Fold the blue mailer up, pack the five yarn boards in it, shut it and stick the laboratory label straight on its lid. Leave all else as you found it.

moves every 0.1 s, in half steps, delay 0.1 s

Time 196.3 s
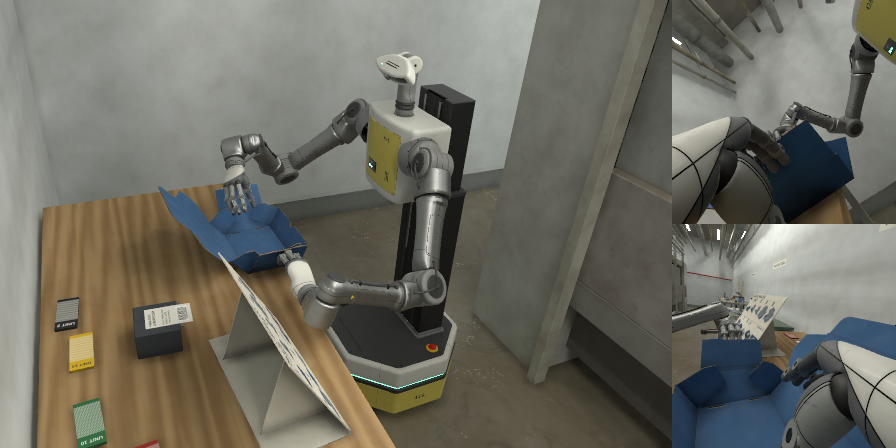C530 R438717654542581460473469409104t509490633i525608636m507613636r488613631e458732761 L481733582465561572527580446070t512492634i525406636m507406635r489406632e575734574

R496496505490520478500
R496496505490520480500
R497496505490520480500
R495496506492520479500
R495496506492520479500
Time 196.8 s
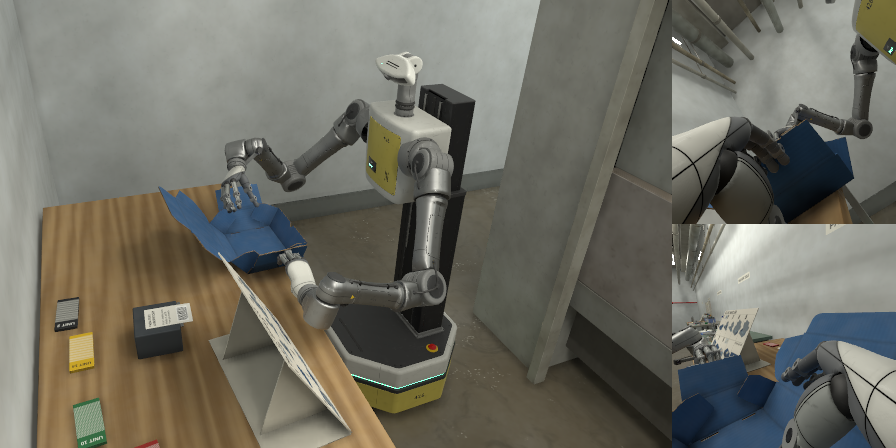C530 R437716654548568445451469419104t509490633i525608636m507613636r488613631e465740761 L481733582465561572527580446070t512492634i525406636m507406635r489406632e575734574

R496496505490520478500
R498496504490520480500
R497498505490520480500
R497498505490520480500
R498498504492520479500
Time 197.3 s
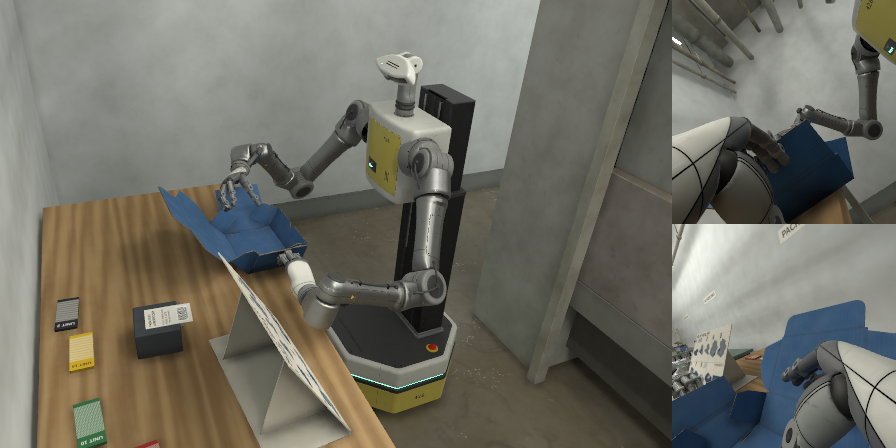C530 R436714654549554431432475432104t509490633i525608636m507613636r488613631e473747761 L481733582465561572527580446070t512492634i525406636m507406635r489406632e574734574

R498498504492520479500
R498498504490520478500
R498500504490520480500
R498498504491520481500
R498498504492520479500
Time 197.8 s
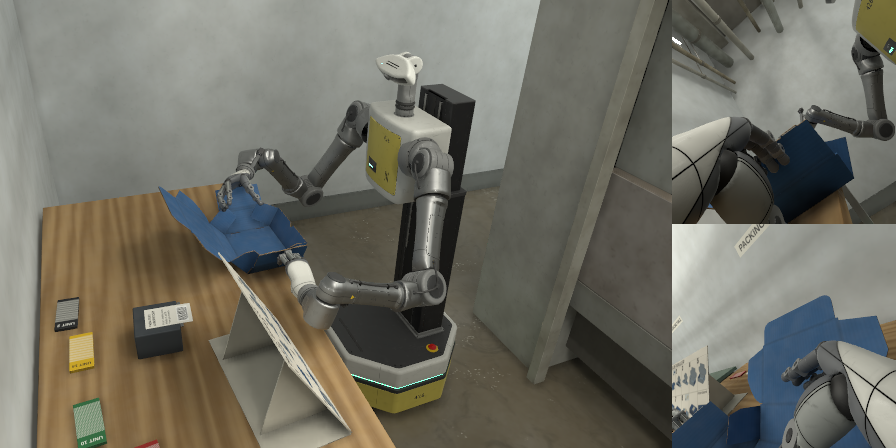C530 R435714654544539419416484448104t509490633i525608636m507613636r488613631e483754758 L481733582465561572527580446070t512492634i525406636m507406635r489406632e574734574

R500498504490520478500e535518486
R500500504490520480500e529514498
R500500504491520481500e524512505
R498500504490520478500e522510504
R498500504490520478500e522510501
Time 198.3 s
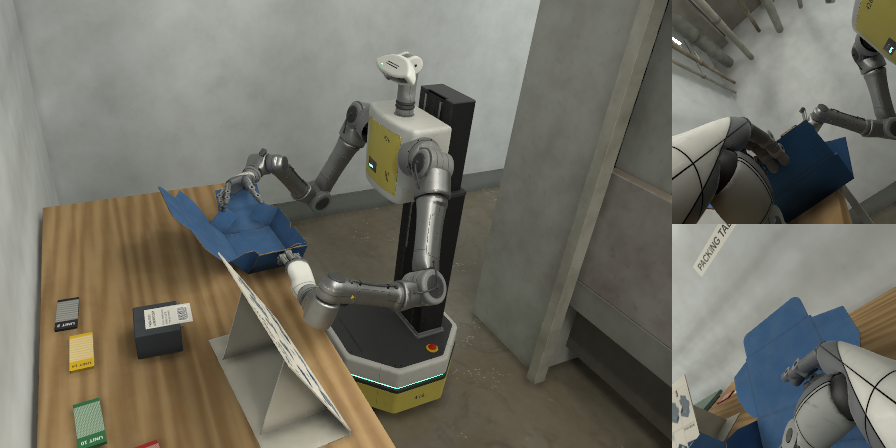C530 R434713654534524409406498465104t509490633i525608636m507613636r488613631e492758755 L481733582465561572527580446070t512492634i525406636m507406635r489406632e574734574

R500500504491520481500e522510499
R500500504491520481500e520510496
R501498503492516483500e515506496
R499500502493512486500e511504496
R500500500495510491500e508502497
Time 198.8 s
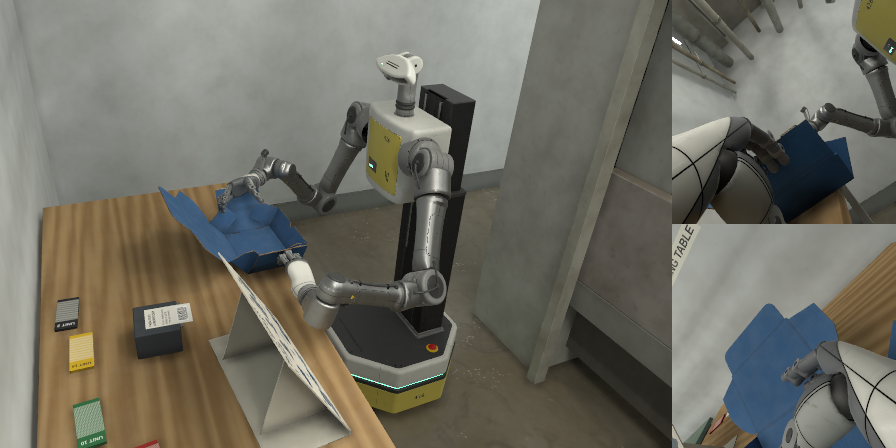C530 R433713655521512403403513480104t509490633i525608636m507613636r488613631e497761755 L481733582465561572527580446070t512492634i525406636m507406635r489406632e574734574

hold
hold
R501498503498500499500
hold
hold
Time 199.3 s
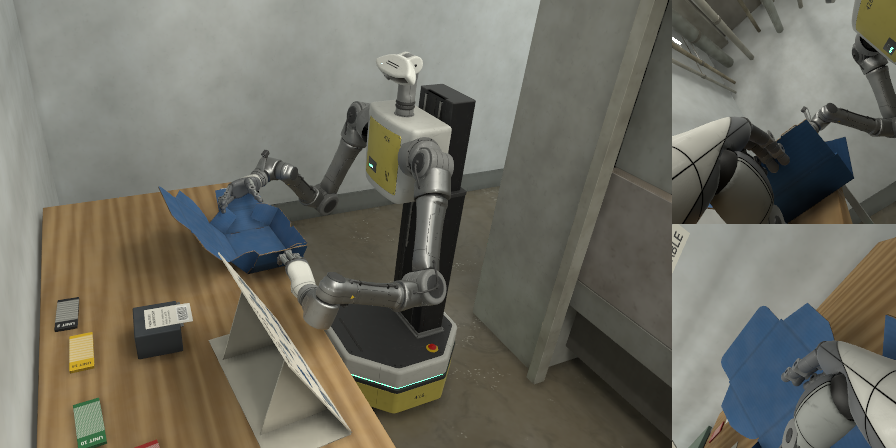C530 R433713654518510402403516483104t509490633i525608636m507613636r488613631e498761755 L481733582465561572527580446070t512492634i525406636m507406635r489406632e574734574

Rt499496499i500510497m500502499
Rt498487495i500518492m500511494r500506497
Rt497477488i500528482m500518488r500516490
Rt498476484i500527478m500524481r500525482
Ri500517483m500516486r500523481
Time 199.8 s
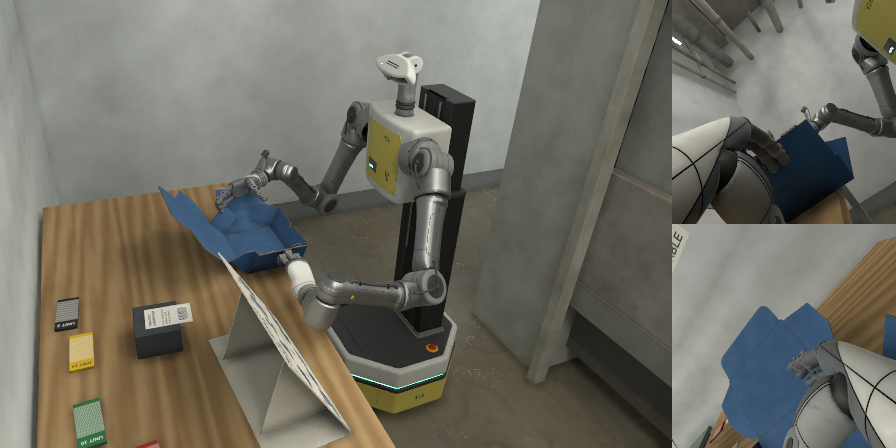C530 R433713654518510402403516483104t507472625i525630625m507627627r488625625e499761755 L481733582465561572527580446070t512492634i525406636m507406635r489406632e574734574

Rt500493493i500508491m500509491r500513488
Rm500505495r500505494
hold
hold
R501502503e492498507
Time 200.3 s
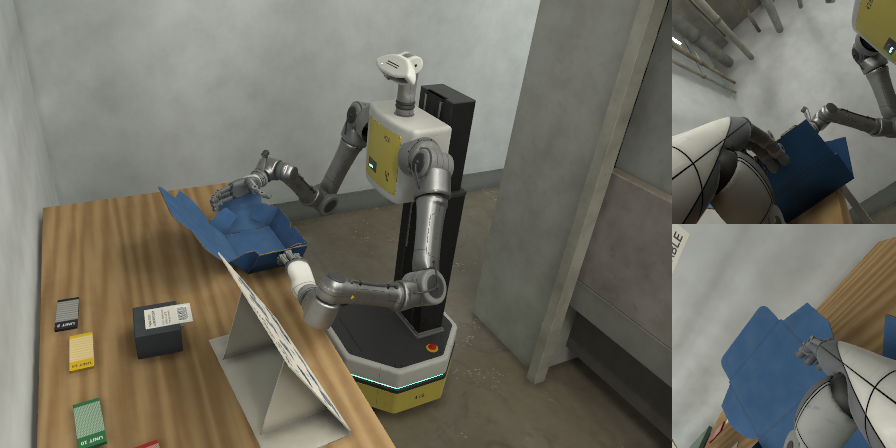C530 R433713654518510402403516483104t506461615i525643612m507642613r488643609e499761755 L481733582465561572527580446070t512492634i525406636m507406635r489406632e574734574

R502508501e491496515
R502512501502500501500e492496518
R502514501e494496517
R503514499e498498510
R503510499 L501496503
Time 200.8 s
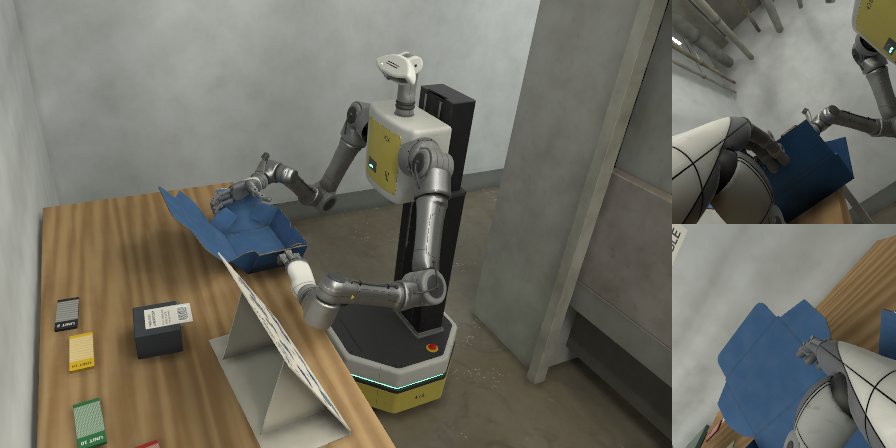C530 R433716654518511402403516483104t506461615i525643612m507643612r488643608e497761759 L481733582465561572527580446070t512492634i525406636m507406635r489406632e574734574

R503506499 L498492504
R504502502 L494488504
R509500504 L488484507
R513498506 L486480511500502500500
R516498508 L487480514
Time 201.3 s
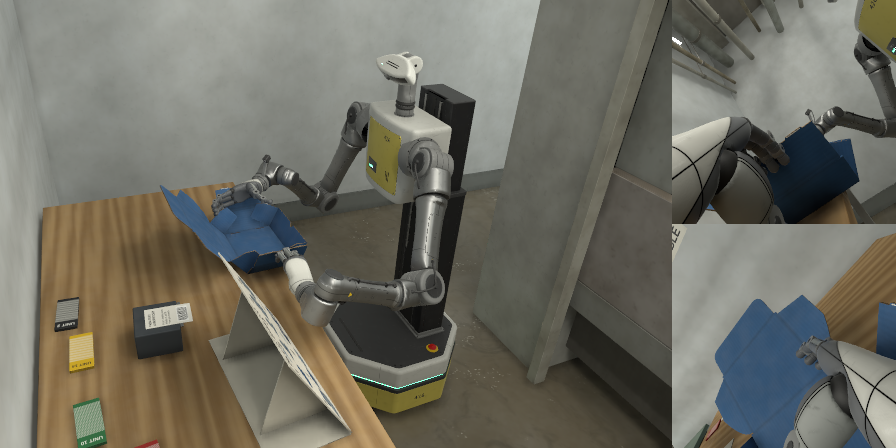C530 R434717654518511402403515483104t506461615i525643612m507643612r489643608e499761759 L479731583466561572527580446070t512492634i525406636m507406635r489406632e573733574

R518498508499500502500 L487482514
R516498508 L486482516
R515500505499500502500 L488480516
R514502504498500504500 L489482519
R515502505 L489482519
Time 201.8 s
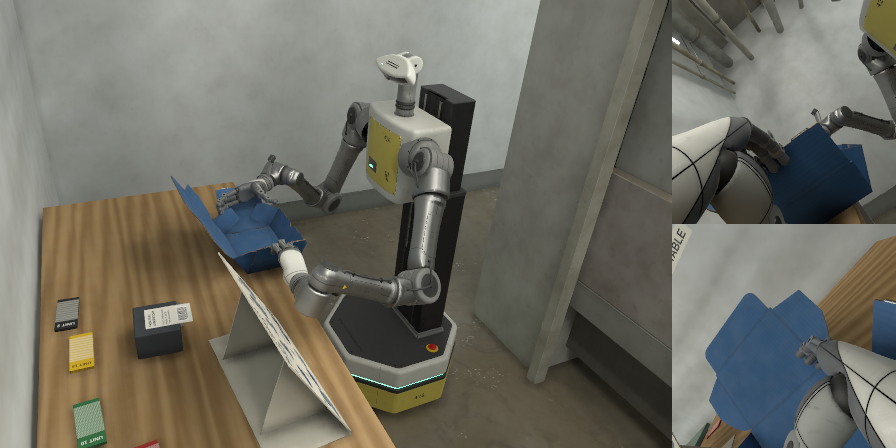C530 R438717655518511402402514484104t506461615i525643612m507643612r489643608e502762760 L475727586466561572526580445070t512492634i525406636m507406635r489406632e570733574

R514502507499500502500 L488484521
R513502506499500502500r499500500 L486484520
R513502506498498504500 L488486521
R513502506 L488488521
R513502506499500502500 L489488519
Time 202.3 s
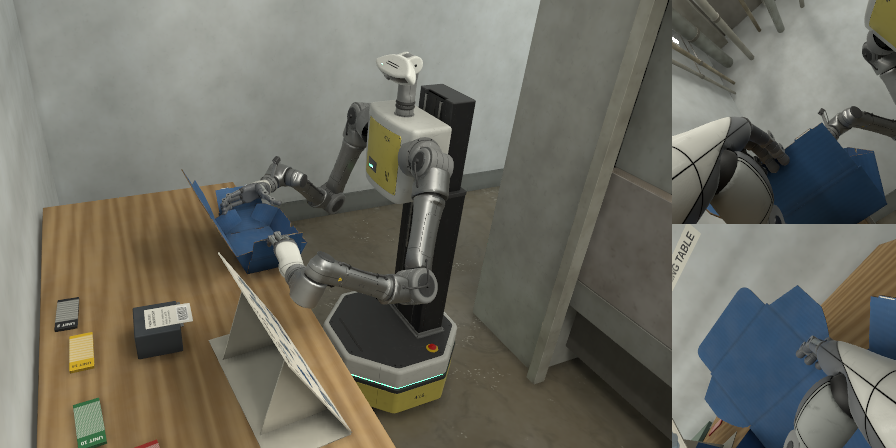C530 R441718656518511402402510483104t506461615i525643612m507643612r489643608e506763762 L472723591466561572526580445070t512492634i525406636m507406635r489406632e568733574

R513502506499500502500 L490490517
R515504505499500502500 L493492514
R515504505499500502500 L497494512
R515504505499500502500
R513504506498500504500
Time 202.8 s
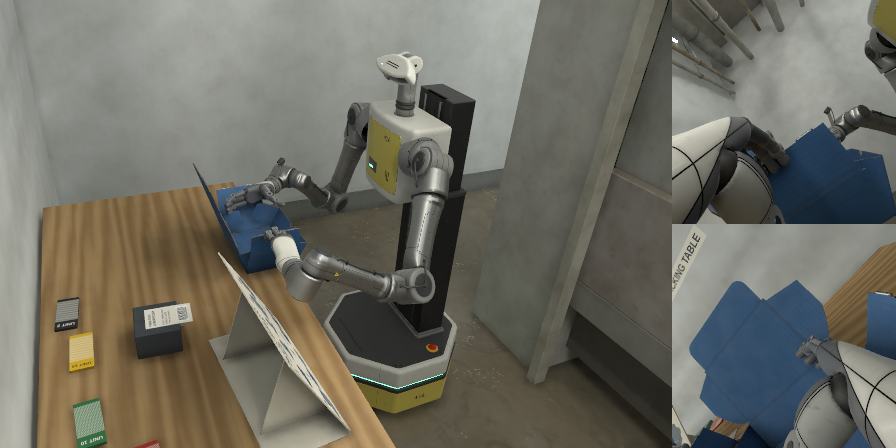C530 R445719657518511402402508483104t506461615i525643612m507643612r489643608e509764763 L470722594466561572526580445069t512492634i525407636m507406635r489406632e566733575

R513506506
R513506506499498502500r499500501
R511506505499498502500
R509504504499500502500
R507504503499500502500
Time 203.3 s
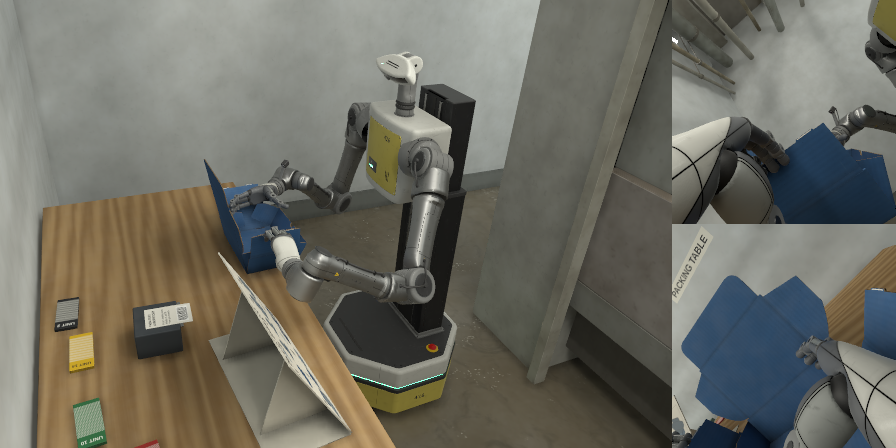C530 R447721657518511402402505482104t506461615i525643612m507643612r489644608e512765765 L470722594466560572526580446069t512492634i525407636m507406635r489406632e566733575

R507504503
Rr498499500
hold
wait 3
L500496504
hold
